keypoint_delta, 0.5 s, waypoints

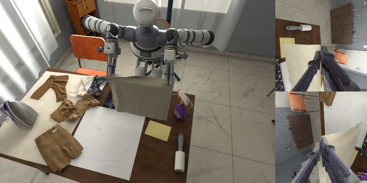R -169 684 677, -8 61 -79, 23 78 58, 2. L 133 670 591, -8 61 -79, -24 -78 -58, 2. Camera 1064, -3 78 62, 100 3 0

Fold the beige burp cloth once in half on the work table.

R511492540502510509500503505 L512491540501511508499503503
